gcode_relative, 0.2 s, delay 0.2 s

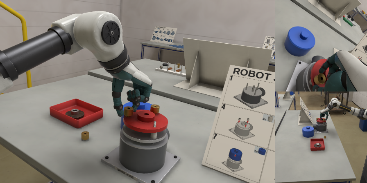R 495 -583 153, -1 0 -100, 99 -16 -1, 17, tips 14 24 124, 15 70 125, 7 43 71, -10 40 64, -21 39 58. Base. Camera 80 -902 387, 77 54 -33, 60 -80 8

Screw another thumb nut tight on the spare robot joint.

G91 G1 X1.2 Y-0.6 Z-0.2 A-0.1 B-0.2 C15.0 S17.6
M100 (middle) 0.0 0.9 1.1
